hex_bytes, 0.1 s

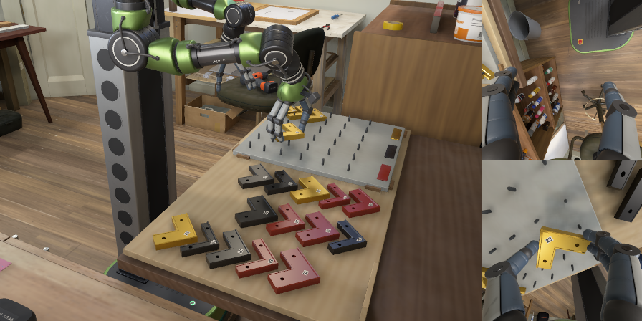R 142 447 990, 0 100 -1, -78 -1 -63, 69, tips 0 -43 145, 12 40 147, -12 46 147. L -5 464 1381, 19 96 -19, -76 27 59, 126, tips 0 75 145, 12 -74 147, -12 -74 147. Base. Camera 1420, 2 48 88, 100 -3 0

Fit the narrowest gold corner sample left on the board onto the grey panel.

7BE6D1807800800800915800800800800800800800800800800800800800800800000800800800800800800800800800800800800
